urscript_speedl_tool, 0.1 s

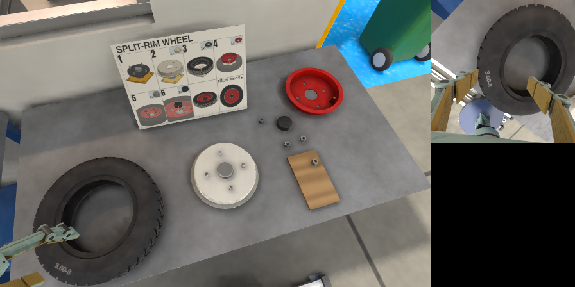R -388 629 -11, 15 97 19, 57 -24 78, 118. Base. Camera 1575, 1 91 42, 100 -1 0

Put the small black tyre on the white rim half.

speedl(in_tool([0.047, -0.093, -0.029, 0.05, 0.06, -0.10]), a=5)
rq_move(84)
set_base([0.000, 0.000, 0.00])
